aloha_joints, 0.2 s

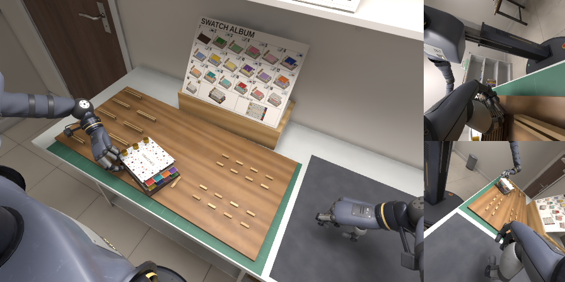R joints 70 74 -79 78 124 -81 -93, 465 -433 115, 0 0 -100, 0 100 0, 17, tips 17 24 107, 17 69 107, 6 43 74, -10 40 66, -22 39 60. L joints 66 73 -97 99 141 -68 -154, 373 259 49, 23 -56 -80, 80 58 -17, 31, tips 16 -23 124, 24 -69 126, 6 -69 125, -10 -40 66, -21 -39 60. Torso joints 694. Base. Camera 92 -241 748, 58 29 -76, 48 -87 3
[1.151, 1.279, -1.694, 1.729, 2.468, -1.188, -2.685, 0.32, 0.016, -0.023, 0.124, 0.024, -0.069, 0.126, 0.006, -0.069, 0.125, -0.010, -0.040, 0.066, -0.021, -0.039, 0.060, 1.221, 1.293, -1.380, 1.359, 2.166, -1.407, -1.622, 0.18, 0.017, 0.024, 0.107, 0.017, 0.069, 0.107, 0.006, 0.043, 0.074, -0.010, 0.040, 0.066, -0.022, 0.039, 0.060, 0.694, 0.000, 0.000, 0.000]

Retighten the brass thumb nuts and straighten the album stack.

[1.139, 1.297, -1.693, 1.765, 2.473, -1.132, -2.662, 0.30, 0.015, -0.024, 0.125, 0.024, -0.069, 0.126, 0.006, -0.069, 0.125, -0.010, -0.041, 0.066, -0.021, -0.039, 0.060, 1.221, 1.293, -1.380, 1.357, 2.166, -1.408, -1.623, 0.18, 0.017, 0.023, 0.107, 0.017, 0.069, 0.107, 0.006, 0.043, 0.074, -0.010, 0.040, 0.065, -0.021, 0.039, 0.059, 0.694, 0.000, 0.000, 0.000]
